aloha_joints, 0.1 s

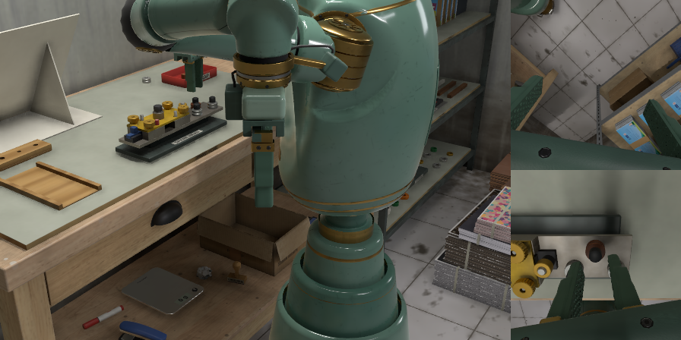R joints 102 64 -96 133 -124 106 58, 358 -250 117, 0 0 -100, -38 -93 0, 27. L joints 112 15 67 111 24 128 3, 184 578 276, 0 0 -100, 0 100 0, 110. Torso joints 331. Base. Camera 181 1317 638, 2 -90 -43, -100 -1 -1
[1.950, 0.263, 1.172, 1.939, 0.423, 2.227, 0.060, 1.00, 1.773, 1.114, -1.676, 2.327, -2.159, 1.842, 1.014, 0.25, 0.331, 0.000, 0.000, 0.000]

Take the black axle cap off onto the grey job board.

[1.949, 0.263, 1.173, 1.938, 0.423, 2.227, 0.060, 1.00, 1.763, 1.112, -1.679, 2.327, -2.167, 1.835, 1.022, 0.25, 0.331, 0.000, 0.000, 0.000]
